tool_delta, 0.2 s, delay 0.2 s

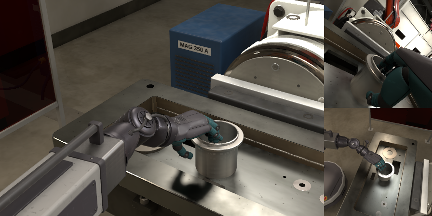R 60 625 885, 33 90 27, 70 -43 57, 51, tips 15 16 122, 21 85 123, 4 79 123, -12 79 119, -27 85 105. Camera 704, -2 51 86, 100 4 0

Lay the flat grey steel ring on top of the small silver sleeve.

R500510465500500500498t500500500i500496500m500500500r500500500l500497501
